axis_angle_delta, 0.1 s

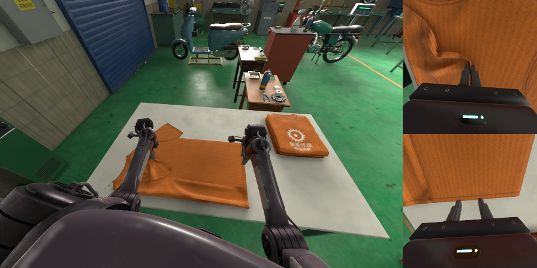R 549 -53 77, 0 -1 -100, 97 24 0, 40. L 416 434 29, -25 -6 -97, 94 23 -25, 3. Base. Head 20 49. Camera 129 29 697, 62 23 -75, 34 -94 0

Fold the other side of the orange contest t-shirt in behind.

right position: 0.0 0.0 0.0
left position: 0.0 0.0 0.0; gripper: 1.8
